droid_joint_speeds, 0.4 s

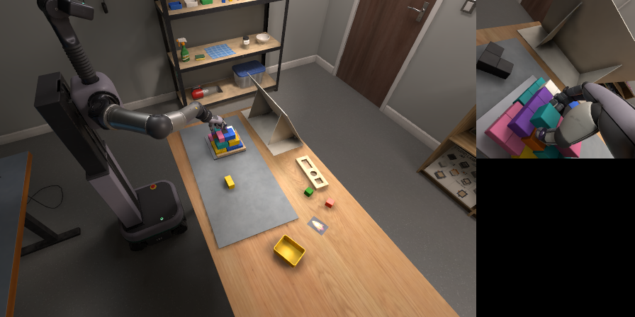R joints 107 54 54 110 -128 -50 78, 533 -168 928, 0 0 -100, 100 -5 0, 39, tips 12 14 104, 19 65 105, 5 65 105, -8 35 50. Torso joints 813. Base. Camera 248 -1102 1820, 26 60 -76, 91 -41 -1

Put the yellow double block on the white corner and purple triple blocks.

[0.06, 0.02, 0.01, 0.03, 0.06, -0.03, -0.05, 0.51, 0.000, 0.000, 0.000, 0.001, -0.003, 0.000, 0.000, 0.000, 0.000, 0.000, -0.002, 0.010, 0.000, 0.000, 0.000, 0.000]
